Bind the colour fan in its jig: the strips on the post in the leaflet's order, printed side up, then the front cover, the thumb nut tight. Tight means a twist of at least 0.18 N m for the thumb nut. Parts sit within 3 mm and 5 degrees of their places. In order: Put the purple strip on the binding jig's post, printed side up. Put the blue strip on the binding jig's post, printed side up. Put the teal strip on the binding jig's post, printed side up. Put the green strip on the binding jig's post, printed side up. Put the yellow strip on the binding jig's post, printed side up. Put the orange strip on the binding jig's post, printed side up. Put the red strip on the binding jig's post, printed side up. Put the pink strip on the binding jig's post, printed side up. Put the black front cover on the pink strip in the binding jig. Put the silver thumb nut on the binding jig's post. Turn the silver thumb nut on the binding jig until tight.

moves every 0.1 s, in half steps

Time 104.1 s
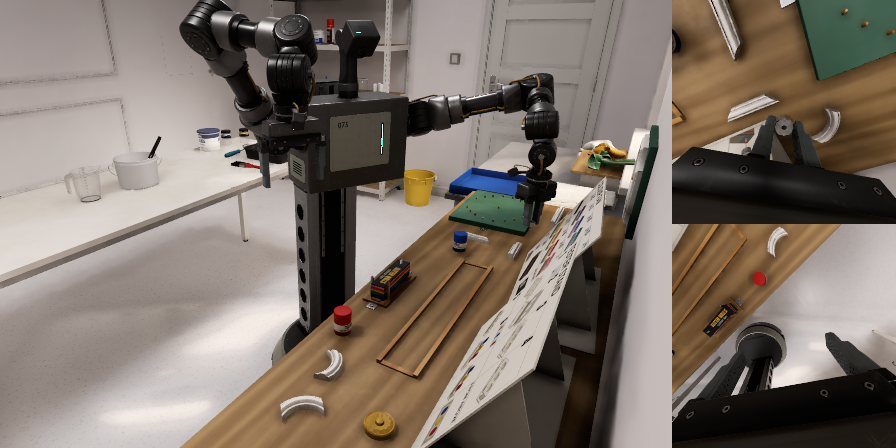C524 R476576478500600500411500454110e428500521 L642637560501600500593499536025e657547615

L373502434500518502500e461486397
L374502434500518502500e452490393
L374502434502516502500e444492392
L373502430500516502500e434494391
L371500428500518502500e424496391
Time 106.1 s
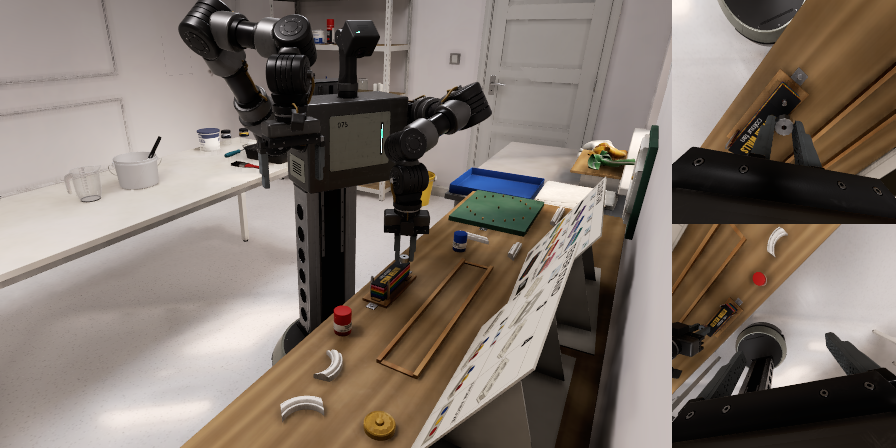C524 R476576478500600500411500454110e428500521 L542638508500600500599500490025e583547548

L494502497
L498502500
hold
L500500502
hold
hold
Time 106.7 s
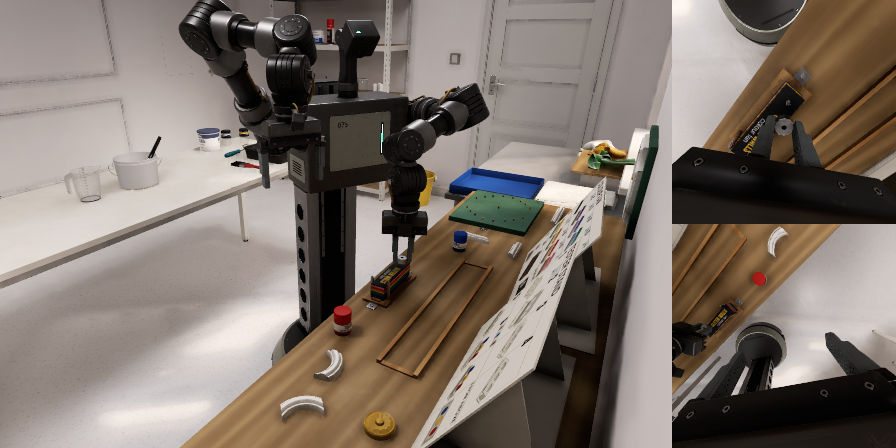C524 R476576478500600500411500454110e428500521 L541639508500600500599500489025e582548548

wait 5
L502500500
hold
hold
hold
L501498508
L502498516
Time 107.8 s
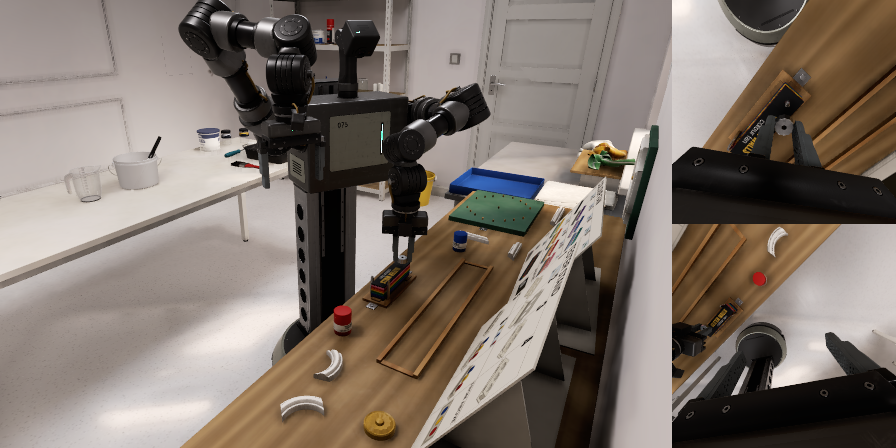C524 R475576478500600500411500454110e428500521 L541639509500600500599500489025e583548548

L505500523
L506502525
L505506521
L502510514
L499512508
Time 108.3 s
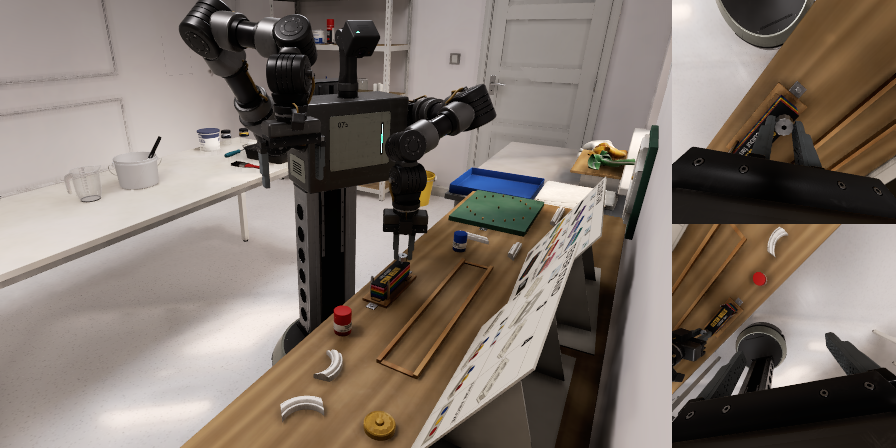C524 R476576478500600500411500454110e428500521 L542640514500600500599500489025e587548549

L499510504
L500510502
L500512502
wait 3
L500510502
L500508502
L498506502
hold
L500506502
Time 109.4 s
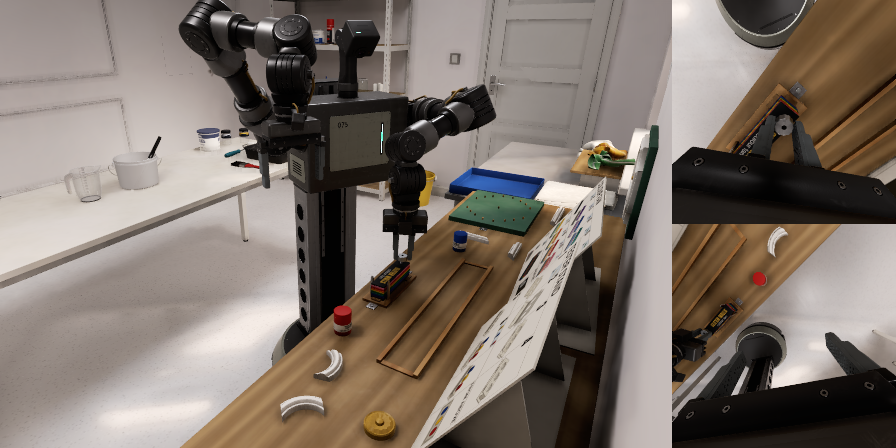C524 R476576478500600500411500454110e428500521 L542640514500600500599500490025e587549549

L501506504
L502506502
hold
L502506500
L502506498500502500500
hold
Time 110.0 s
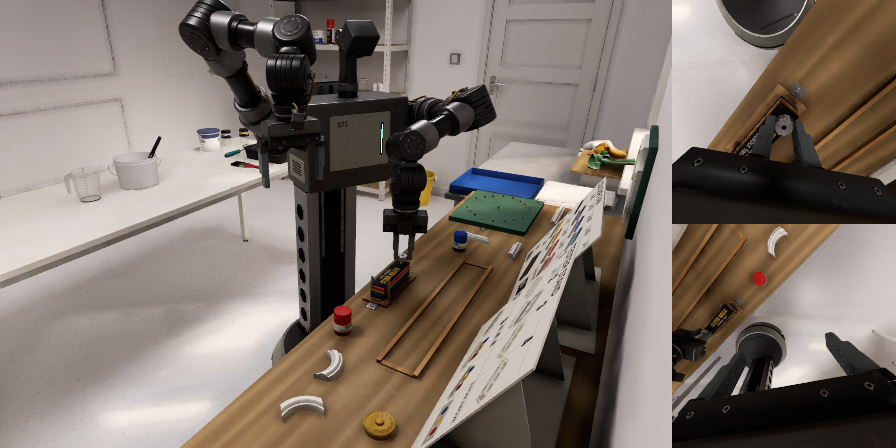C524 R475576478500600500411500454110e428500521 L542640514500600500599500489025e588549549

L501506496
hold
L499506496
L496506497
hold
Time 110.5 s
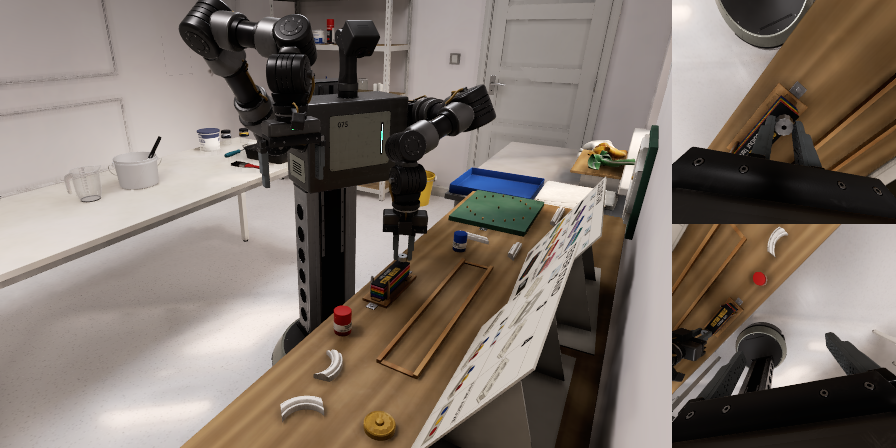C524 R476576478500600500411500454110e428500521 L542640514500600500599500489025e587549549

L498504502
L496506501
L497506504
hold
L501504506
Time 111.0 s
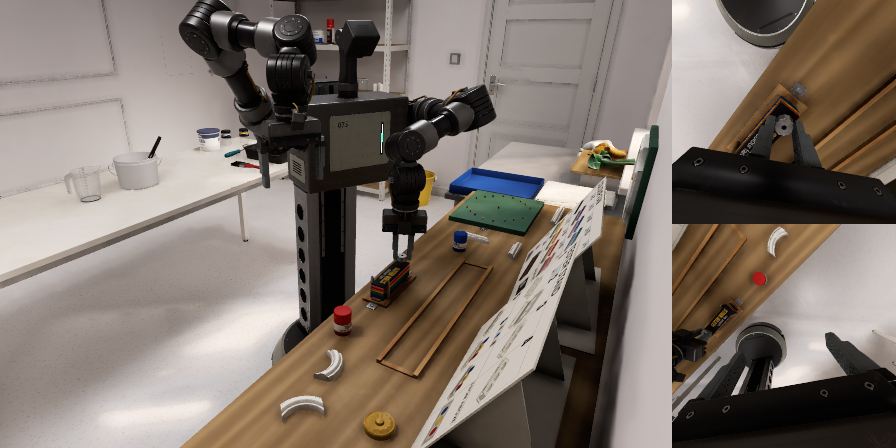C524 R476576478500600500411500454110e428500521 L542640514500600500599500489025e587549549

hold
L503506505
L506506501
L508506501
L508506499
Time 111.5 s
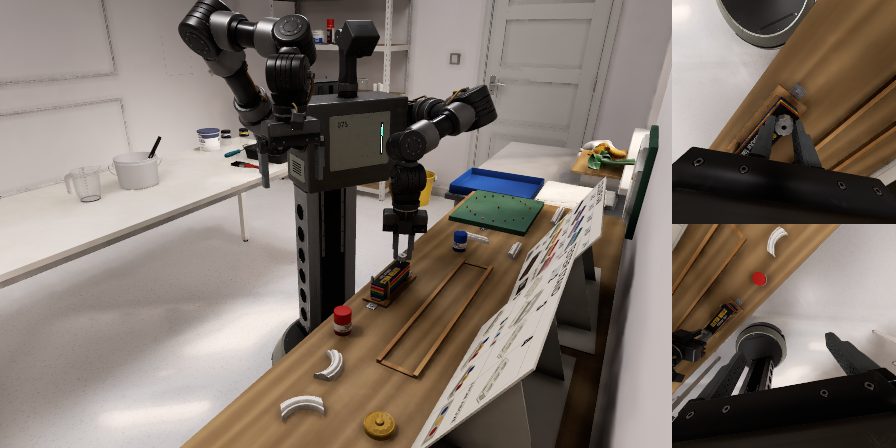C524 R475576478500600500411500454110e428500521 L542640515500600500599500489025e588549549

L509506497
L509506495
R502500498 L507506495
L505506495
L501506494
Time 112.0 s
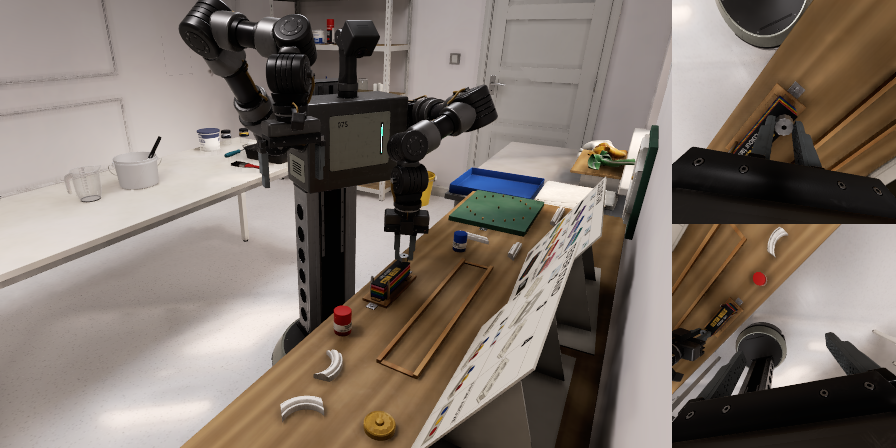C524 R476576478500600500411500454110e429500521 L543640514500600500599500488025e588549549

L499506494
L497506493
L497506493
L495506495
L492506497
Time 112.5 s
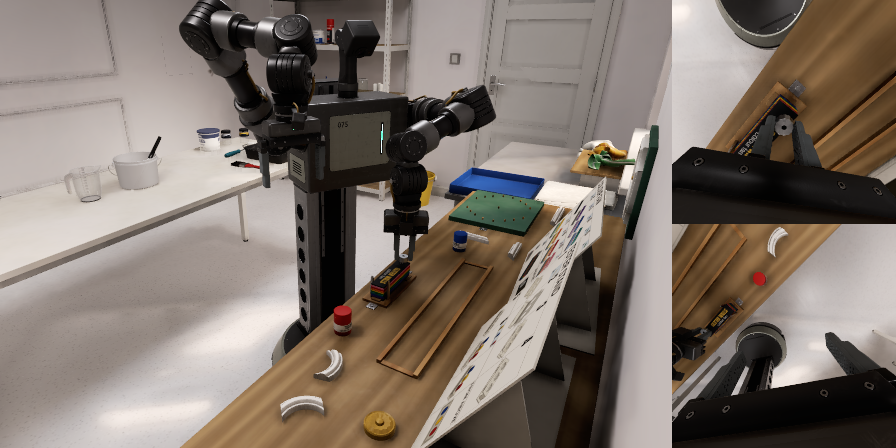C524 R476576478500600500411500454110e429500521 L542640513500600500599500489025e587549549

hold
L494506501
L493504503
L493506505
hold
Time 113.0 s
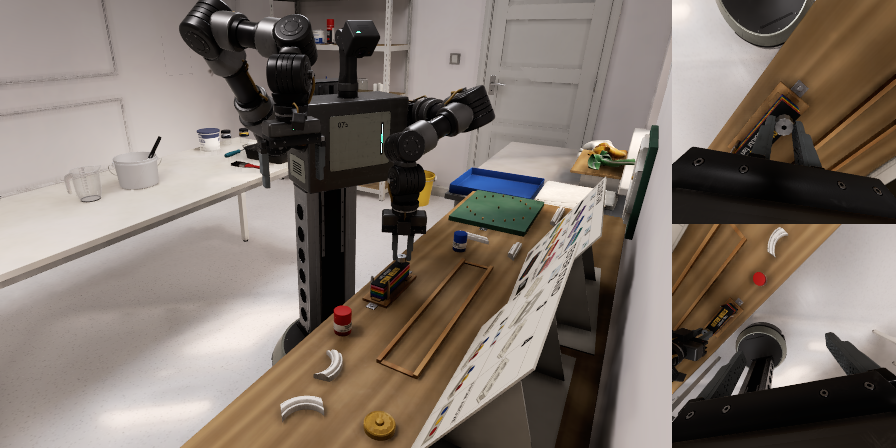C524 R476576478500600500411500454110e429500521 L541640513500600500599500489025e586549548

L497506506
L499504508
L501506508
hold
L502502500
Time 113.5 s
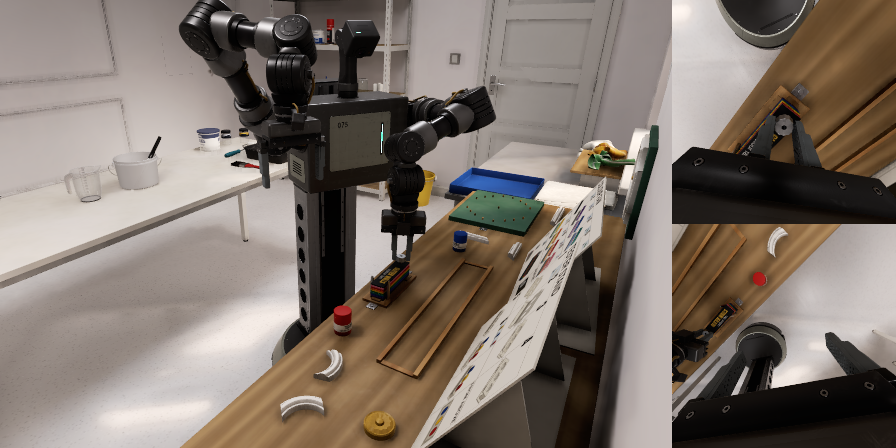C524 R476576478500600500411500454110e428500521 L541641514500600500599500489025e587550549

L500502500
L500504500
L500506500
L500506500
L500506500
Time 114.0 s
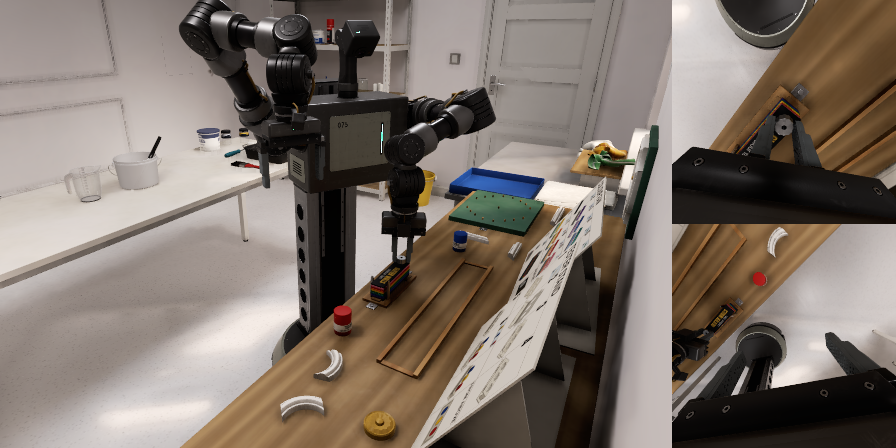C524 R476576478500600500411500454110e429500521 L541642514500600500599500489025e587550548

L500506500
L500508500
hold
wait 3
L500506500502500500500
L500500500500500500500
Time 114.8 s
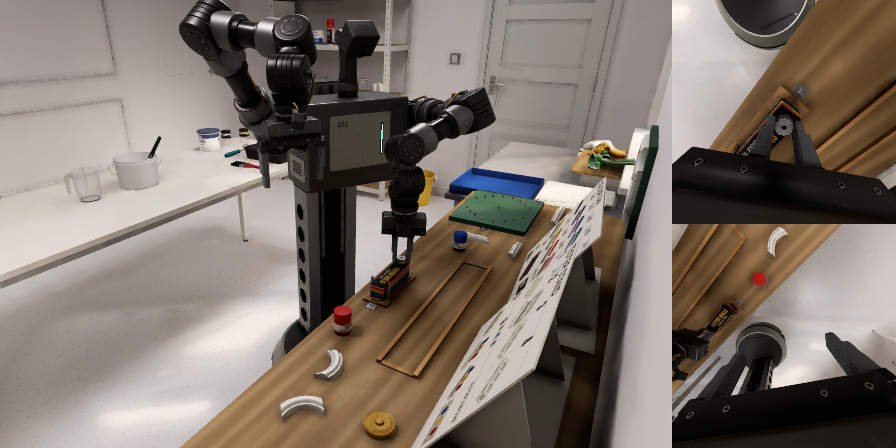C524 R476576478500600500411500454110e428500521 L541642514500600500599500489025e587550548

hold
hold
hold
hold
L500502500500534500500
L500502500500570500500
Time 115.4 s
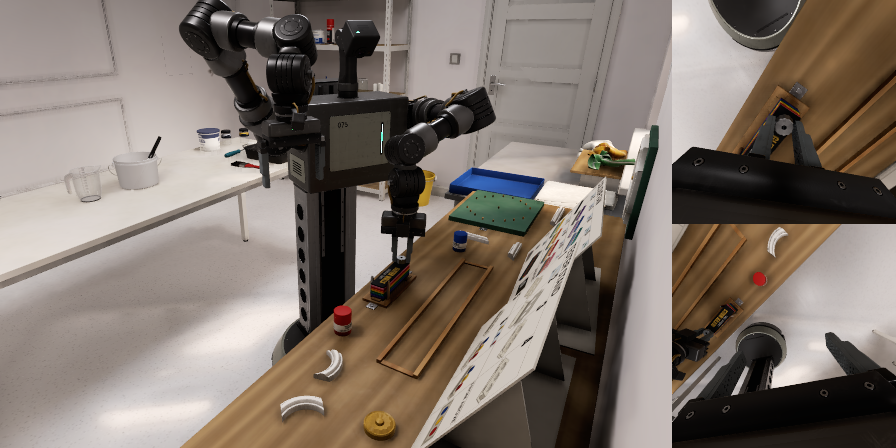C524 R476576478500600500411500454110e429500521 L541642514500600500598500480025e587550548

L498502500500596500500
L498504502500608500500e485472504
L498504502500614500500e485468506
L500504502500616500500e485470506
L500504502500616500500e485474506
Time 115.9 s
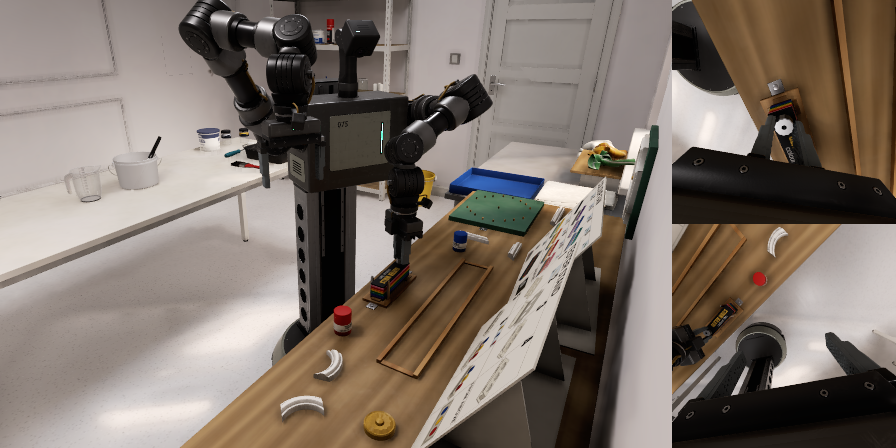C524 R476576478500600500411500454110e428500521 L541642514500600500541500409025e584543549

L500504502500616500500e483474505
L500502502500614500500e491488503
L500502502500616500500e495492503
L500504502500614500500e500500502
L500504502500616500500e504506499
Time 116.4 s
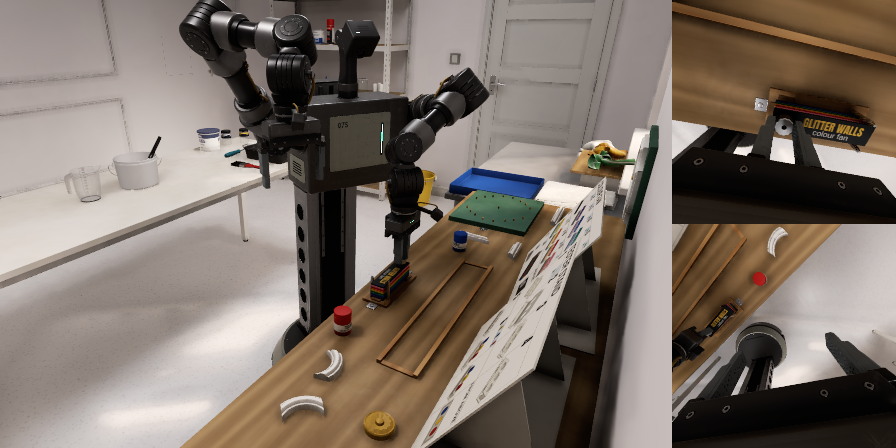C524 R476576478500600500411500454110e429500521 L541642515500600500442500418025e581539551

L500504502500616500500e502502498
L500502500500614500500e500500500
L502502502500614500500e500498502
L502502502500614500500e504502501
L502502502502616500500e502500500
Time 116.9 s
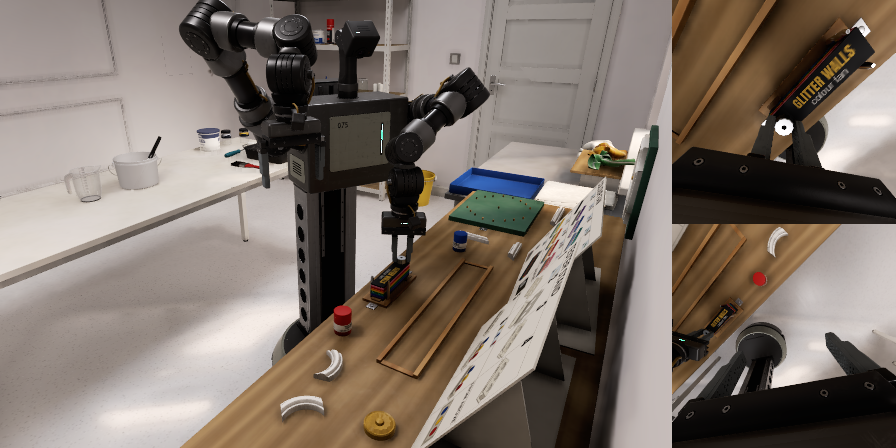C524 R476576478500600500411500454110e429500521 L541642515500600500402501519025e581539551

L502504502502614500500e502502498
L502502502500614500500e502502498
L502502502500614500500e500500500
L502502500502614500500e502504500
L502502500502614500500e500502500
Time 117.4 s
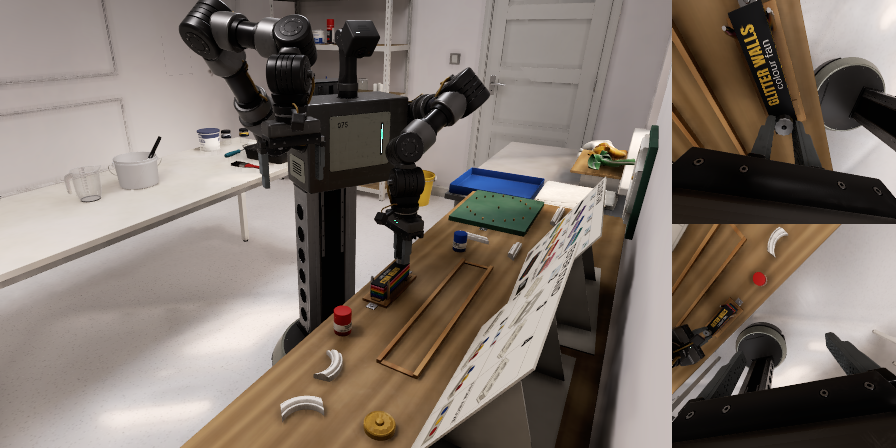C524 R476576478500600500411500454110e429500521 L542642515500600500465500594025e582539551

L502502500500614500500e500502498
L502502500500614500500e500502498
L500504500500614500500e498500500
L500504500500612500500e490490502
L500504500500602500500
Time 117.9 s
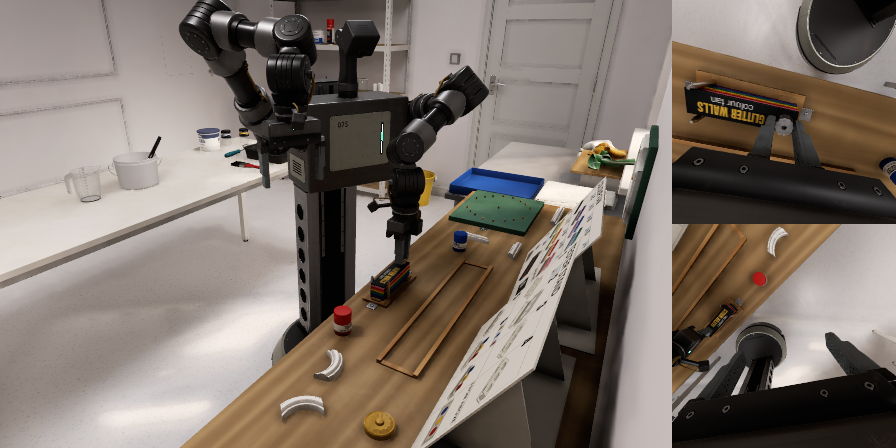C524 R476576478500600500411500454110e428500521 L542642514500600500563500578025e581538551

L500504498500582500514
L500504500500548500509
hold
L500500500
L500500500500494500500
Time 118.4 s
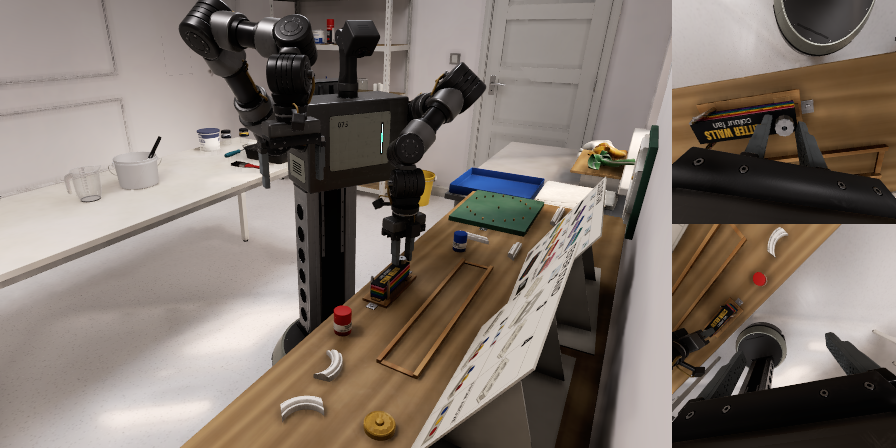C524 R476576478500600500411500454110e428500521 L542643514500600500582500557034e579536551

L500498502500464500500
L500496502500430500500
L500498500500406500500
L500498498500390500500
L500498500500384500500
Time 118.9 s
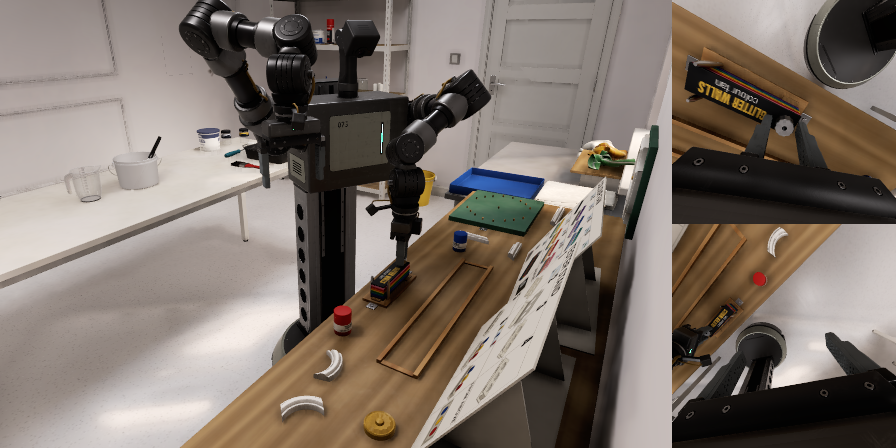C524 R476576478500600500411500454110e428500521 L541642514500600500522500598034e582541550

L500498500500384500500
L500500500500384500500
L500502500500386500500
L500502500500384500500
L500500500500384500500
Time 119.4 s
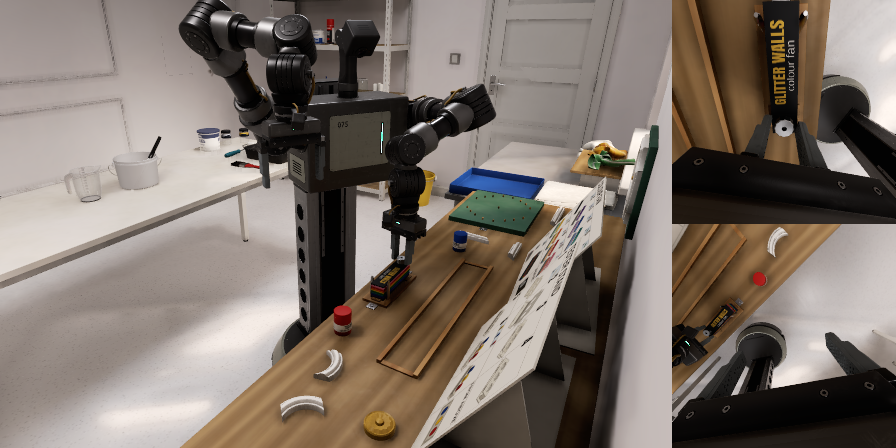C524 R476576478500600500411500454110e428500521 L541642514500600500433500575034e587548549

L500500500500384500500
L500500500500382500500e502510498
L500500502500384500500e498500500
L500498502500384500500e496496499
L498500500500384500500e498502500
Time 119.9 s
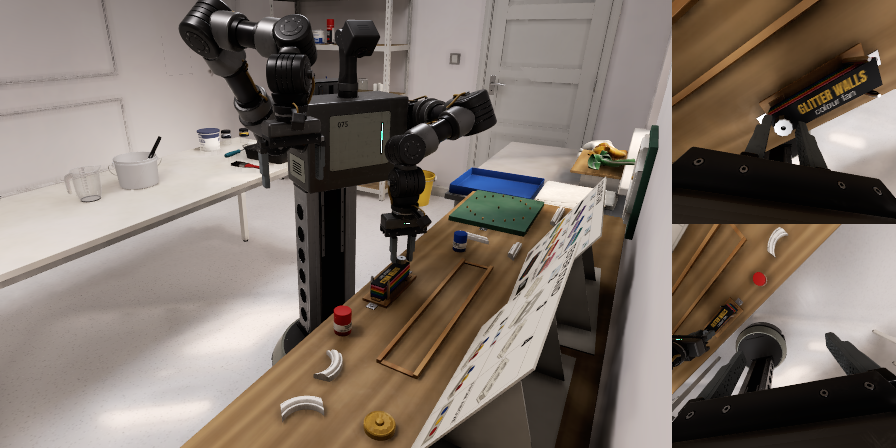C524 R476576478500600500411500454110e428500521 L541642514500600499405500467034e588551548

L500500500500384500500e496500499
L500502500502384500500e498502500
L500500500500382500500e498496500
L500500502500384500500e502502500
L500498502500384500500e502498500
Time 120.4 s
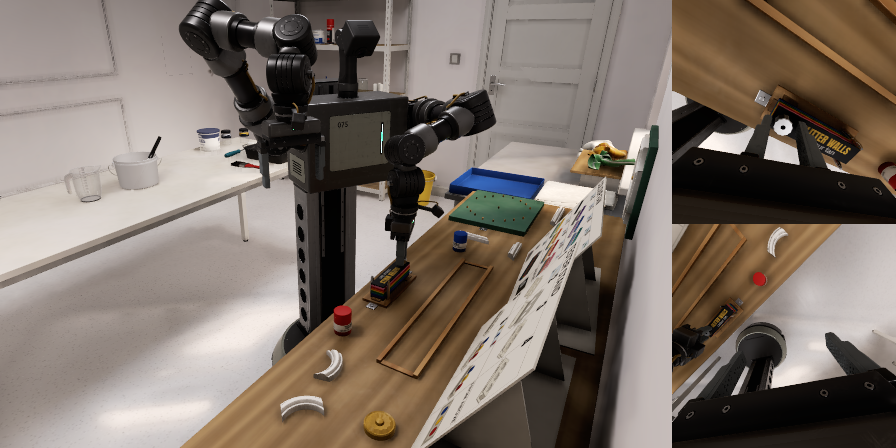C524 R476576478500600500411500454110e429500521 L541643514500600500482500402034e588552548

L500500502500384500500e502504500
L500500502500384500500e500496500
L500500502500384500500e502502500
L500498500500384500500e500496500
L500500500500386502500e502504500
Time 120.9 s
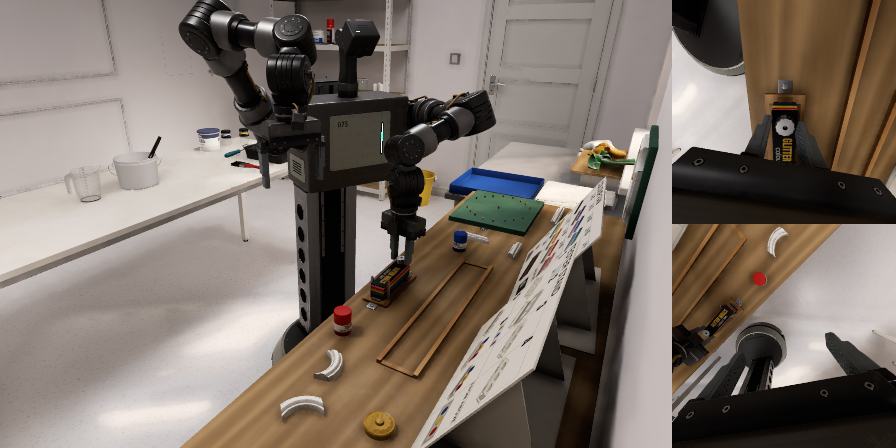C524 R476576478500600500411500454110e428500521 L541642515500600500577500436034e588552548

L500498500500386502500e502502500
L500500502500398500500e500502500
L502500500500416500483e500504500
L502500500500450500500
hold
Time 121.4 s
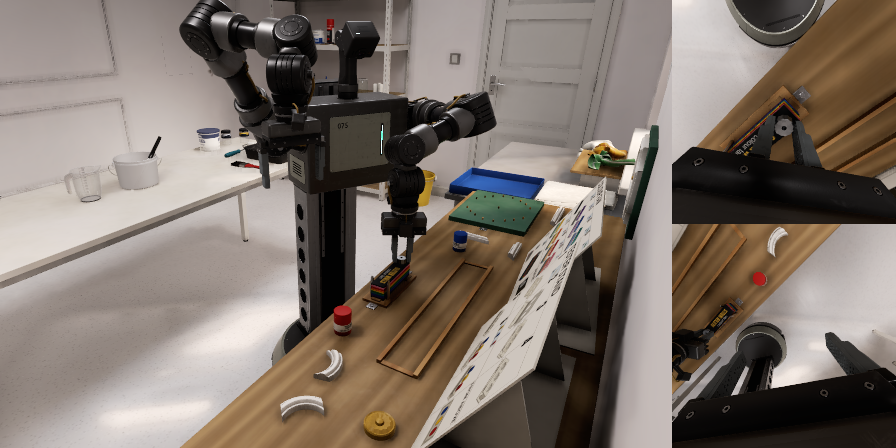C524 R476576478500600500411500454110e429501522 L541642515500600500600500502025e588553548

hold
hold
L498500502500500500500
hold
hold
L500500500500536500500
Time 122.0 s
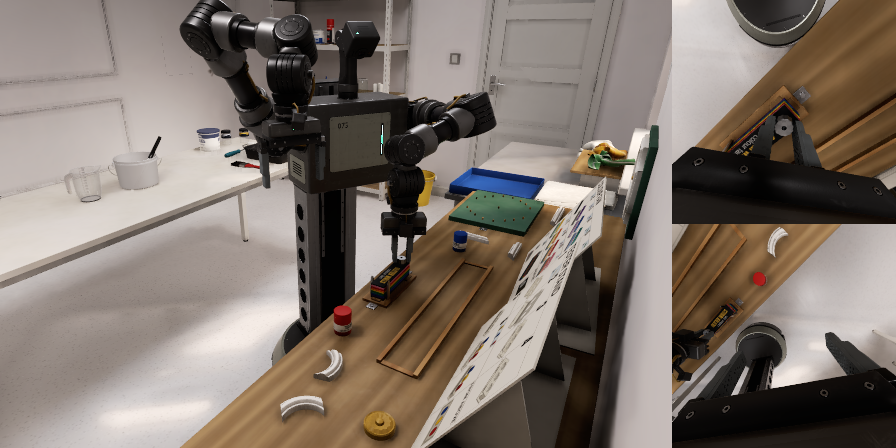C524 R476576478500600500411500454110e429500522 L541642515500600499600500502025e588553548

L500498502500572500500
L500500500500598500500
L500500500500608500500e489470504
L500500500500614500500e485466504
L500500502500616500500e483470504
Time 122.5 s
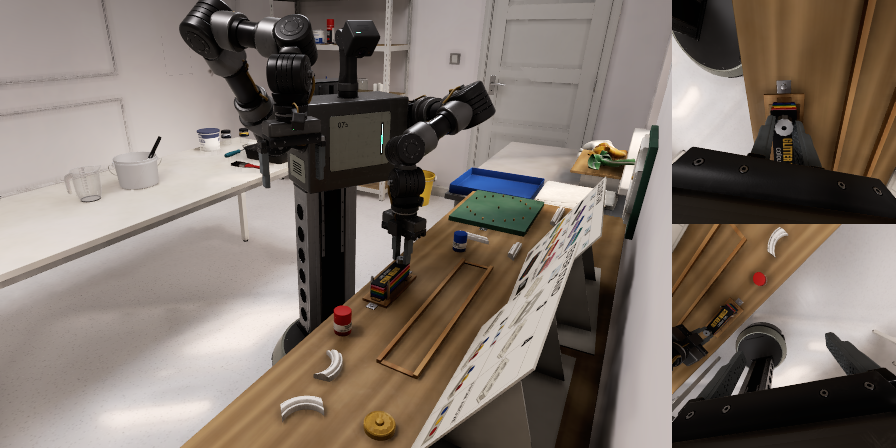C524 R476576478500600500411500454110e429500521 L541643515500600500558500419025e586547549

L500500500500616500500e483472505
L500500500500614500500
L500500500500616500500
L500500500498618500500
L500500500498616500500e490488502
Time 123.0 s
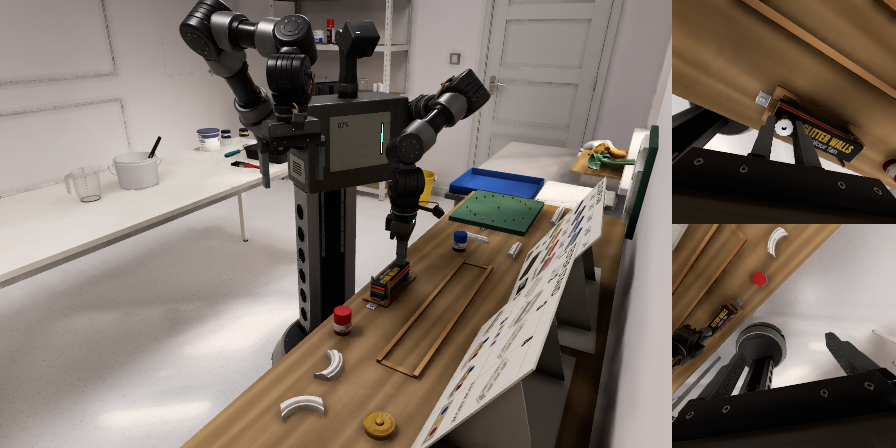C524 R476576478500600500411500454110e429500521 L541643515500600500458500409025e582540550

L500500500498616500500e500502498
L500500498500616500500e500500498
L502500498500616500500e502500500
L500500500498616500500e502500500
L500500500498616500500e500498502
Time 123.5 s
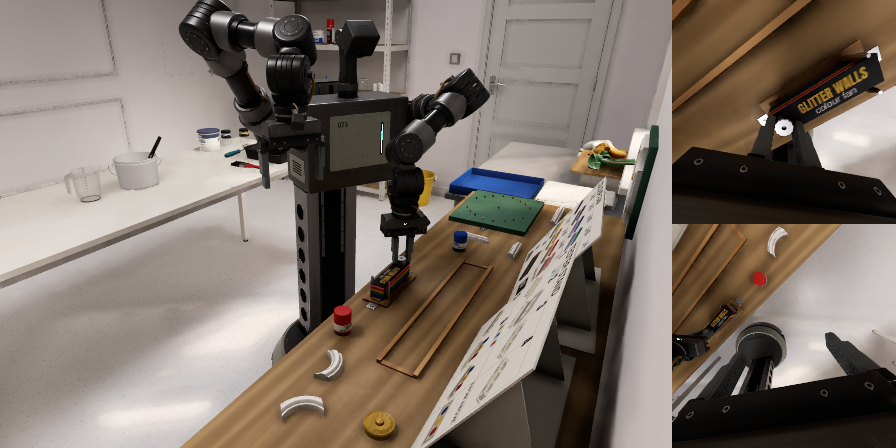C524 R476576478500600500411500454110e428500521 L541643514500600500402500482025e581540550

L500500500500616500500e502500500
L500500500500616500500e502500500
L500498500500616500500e502500500
L500498500500616500500e502500500
L500498500500616500500e498496502
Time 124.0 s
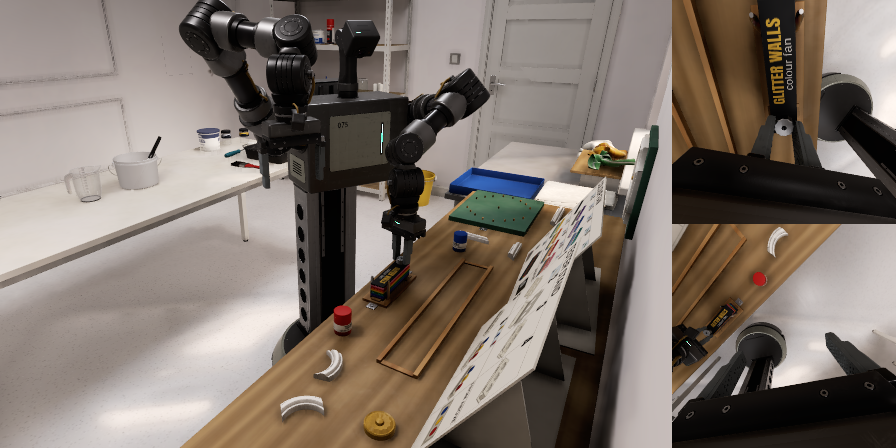C524 R476576478500600500411500454110e429500521 L541643514500600500444500583025e581540550

L500498500500616500500e500500500
L500498502500616500500e500498500
L500498500500616500500e500498500
L500500500500616500500e502502500
L498500500500614500500
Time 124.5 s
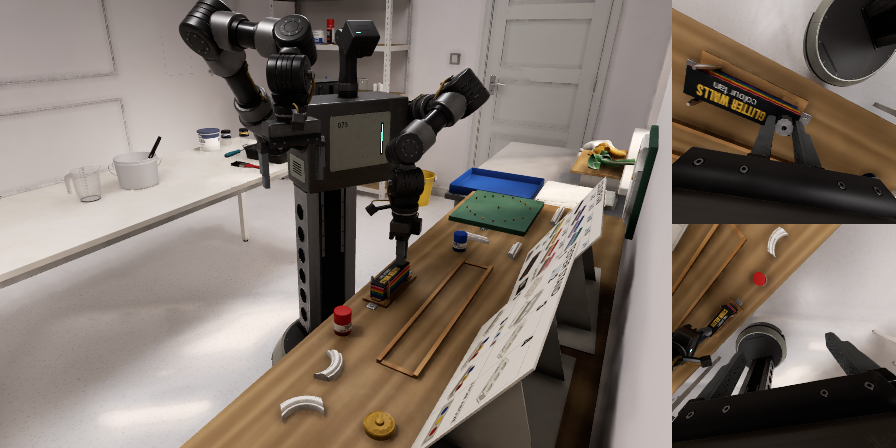C524 R476576478500600500411500454110e428500521 L541643514500600500545500590025e581540550

L500500500500602500500e491490503
L500500500500584500514
L500500500500550500509
hold
hold
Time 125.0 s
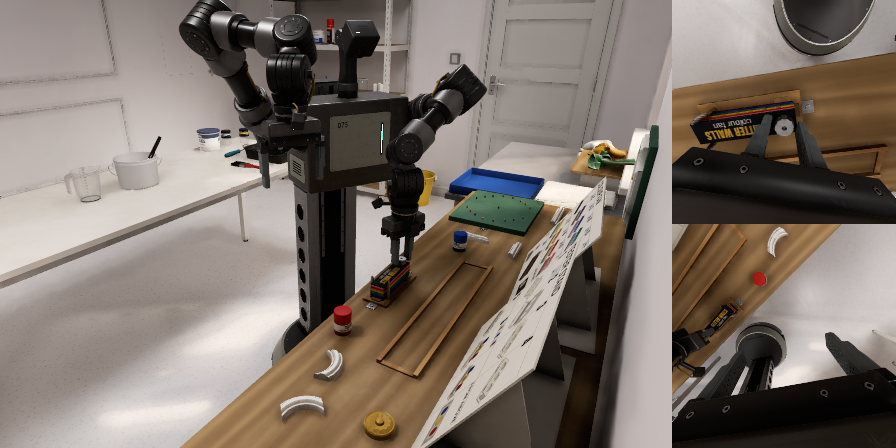C524 R476576478500600500411500454110e429500521 L541643514500600500582500557034e579538551

L500500500500494500500
L500500500500464500500
L502498500500430500500
L502498500500404500500
L500500500500390500500
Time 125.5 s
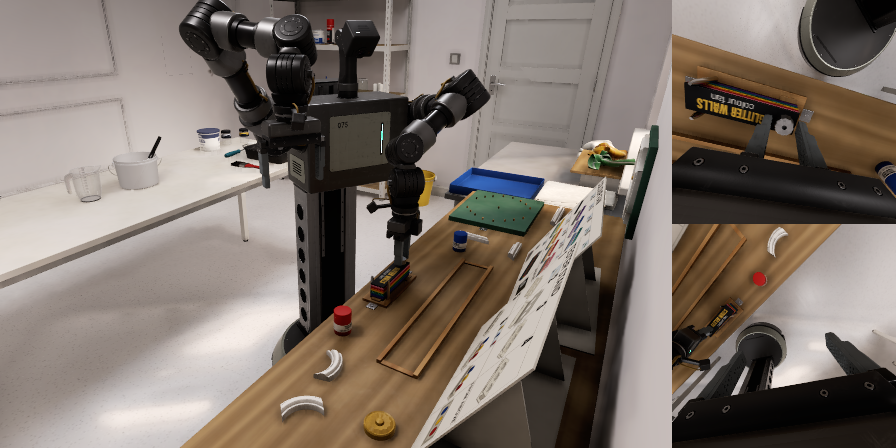C524 R476576478500600500411500454110e429500521 L541642514500600500542500591034e582540550

L500500502500384500500
L500502502500384500500
L500502502500386500500
L500500500500384500500
L500500500500384500500
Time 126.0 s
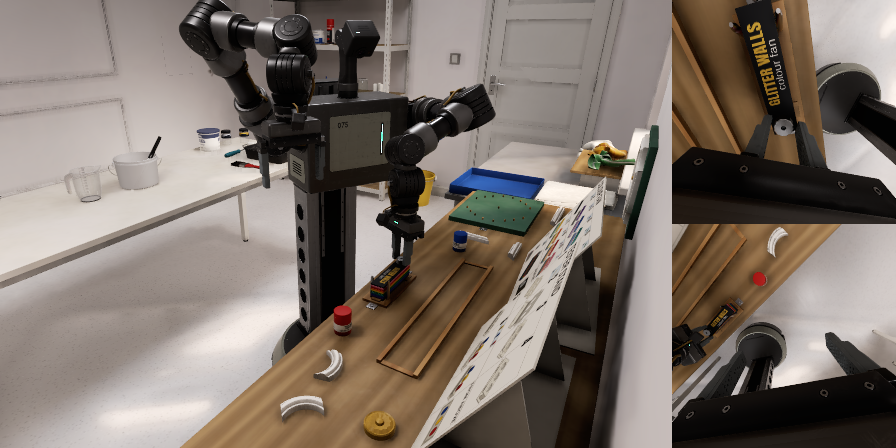C524 R476576478500600500411500454110e429500521 L541643514500600500441500581034e586548549

L500500500500384500500
L500500500500382500500e504512499
L500500500500384500500e500500500
L500498500500384500500e498498500
L500500502500384500500e500500500
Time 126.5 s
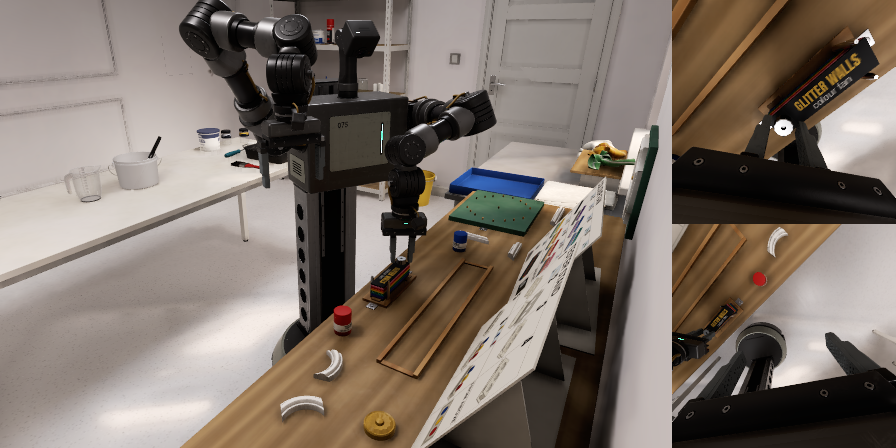C524 R476576478500600500411500454110e429500521 L541643514500600500401500488034e588552548

L500500502500386500500e498496500
L500500500500384500500e498500500
L500500500500382500500e498498500
L500500502500382500500e500504500
L500498500500384500500e500498500
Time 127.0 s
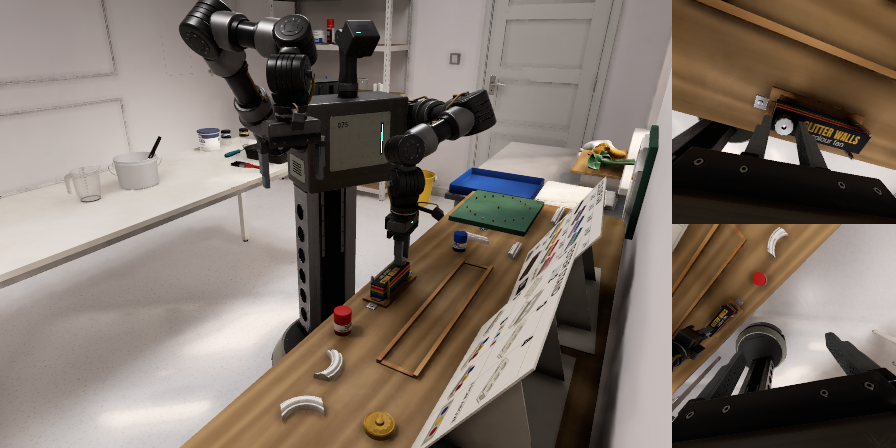C524 R476576478500600500411500454110e429500521 L541643514500600499462500407034e588552548

L500500502502384500500e502504500
L502498500500386500500e500498500
L502500500500384500500e502502500
L502500498500384500500e500494500
L500502500500384500500e500502500
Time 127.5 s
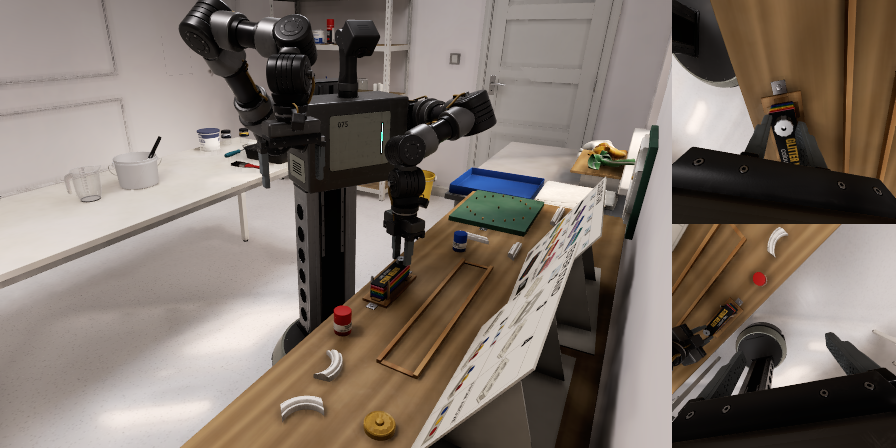C524 R476576478500600500411500454110e428500521 L542643514500600500562500421034e588552548

L498500500500384500500e498498500
L498500502500386502500e502506500
L500498500500398502500e506512499
L502500500500416500483
L502500498500450500500
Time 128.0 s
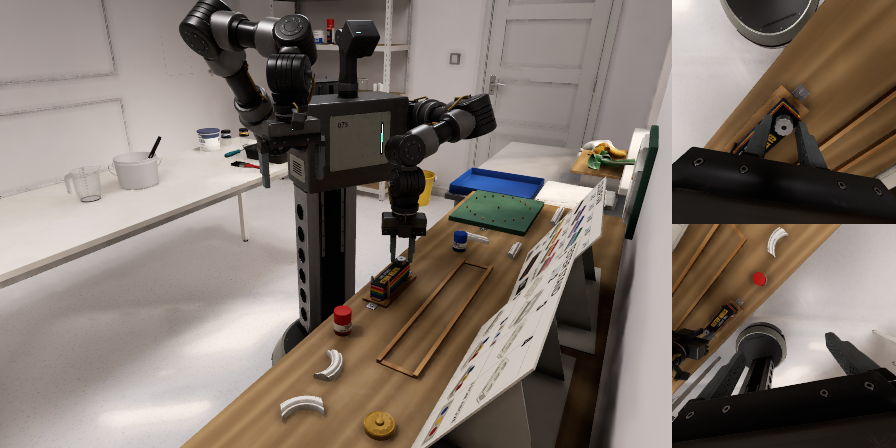C524 R476576478500600500411500454110e429500521 L541643514500600500600500499034e588554548

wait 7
L500500500500500500490
hold
hold
hold
hold
hold
hold
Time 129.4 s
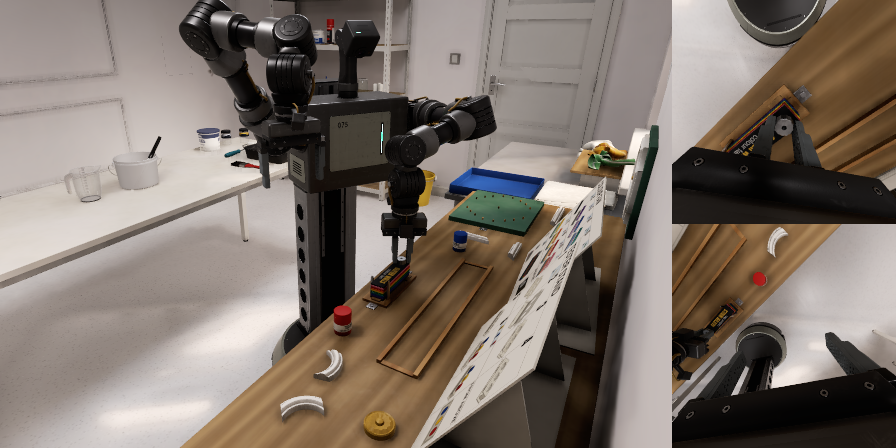C524 R476576478500600500411500454110e429500521 L541643514500600500600500502024e589555548

L498500500500534500500
L498500500500572500500
L498500502500598500500e490474502
L500498502500608500500e489468504
L500500502500614500500e487470504
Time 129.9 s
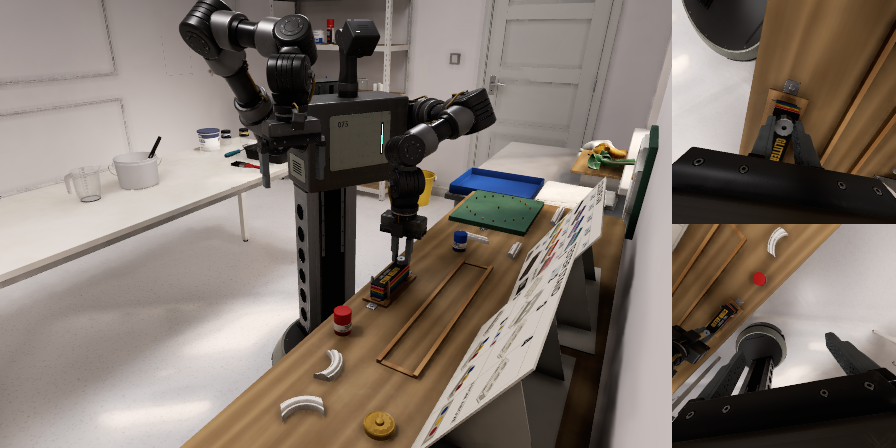C524 R476576478500600500411500454110e428500521 L541643514500600500581500442024e587550548

L500500502500614500500e487472504
L500498502500616500500e485472506
L500498502500614500500e485472506
L500498500500614500500e483472505
L500498500498616500500e481470505
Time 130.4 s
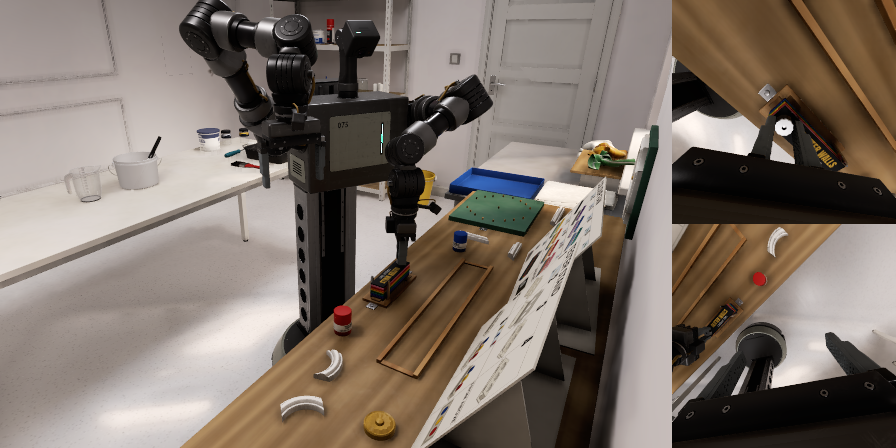C524 R476576478500600500411500454110e429500521 L541643514500600500490500400024e583543550

L500500500498616500500e487480504
L500500500500618500500e491490503
L500500500500616500500e500500500
L500500500498616500500e502502500
L500500500500616500500e502500500
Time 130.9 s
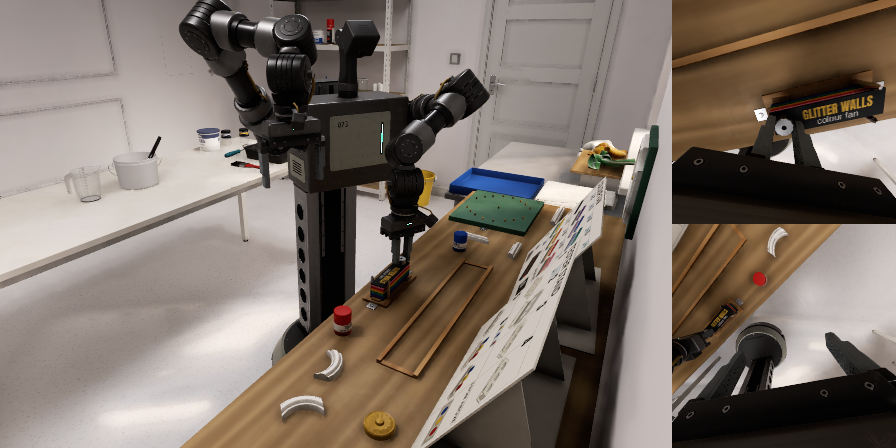C524 R476576478500600500411500454110e428500521 L541643515500600500408500460024e581540550

L500498500500616500500e504500501
L500500500500614502500e502498500
L500500500500616502500e502500500
L500500500500616500500e498498502
L498500500500616500500e500500500
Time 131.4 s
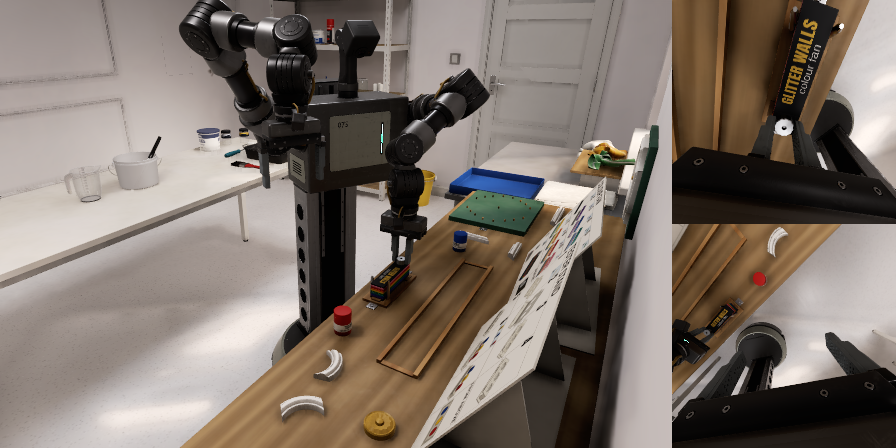C524 R476576478500600500411500454110e429500521 L541643514500600500420500560024e581540550

L498500500500614500500e504504499
L498500500500616500500e502500500
L498500500500618502500e504502501
L500500500500616500500e502498500
L500500500500614500500e500500500
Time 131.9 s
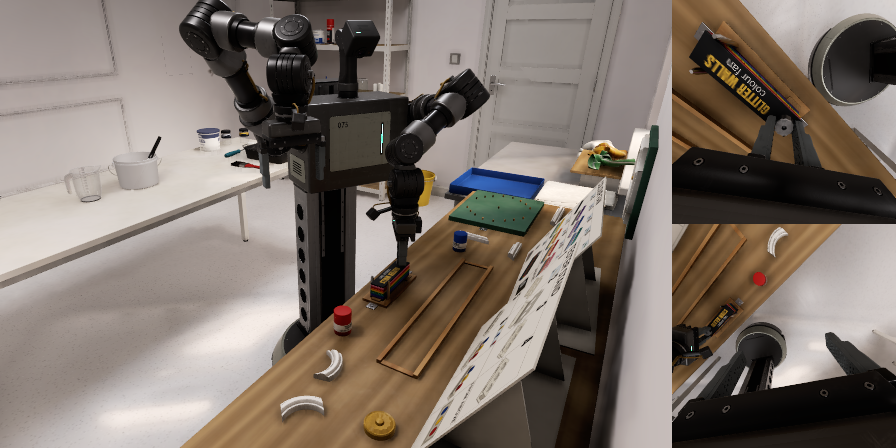C524 R476576478500600500411500454110e428500521 L541643514500600500513500599024e581540550

L500500500500614500500
L500500500500604500500
L498500500500584500515
L498500502500548500510
L498500502500518500500
